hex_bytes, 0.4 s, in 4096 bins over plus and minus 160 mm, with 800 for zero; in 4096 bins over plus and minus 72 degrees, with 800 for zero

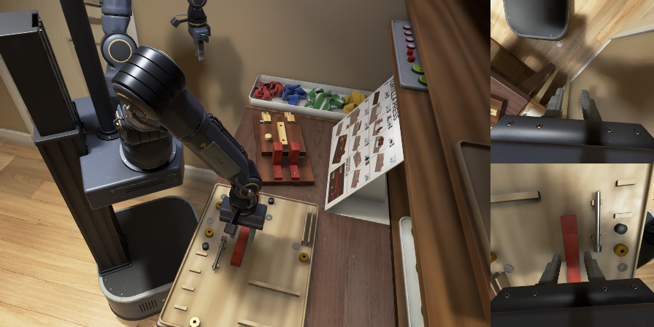R 19 792 535, 0 100 0, -97 0 24, 40. L -158 664 1284, 0 100 -1, -39 1 92, 30. Base. Camera 1601, 2 70 71, 100 -3 0

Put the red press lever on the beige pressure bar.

7F87F090D7F880E801A39800800800800800800B93800800800
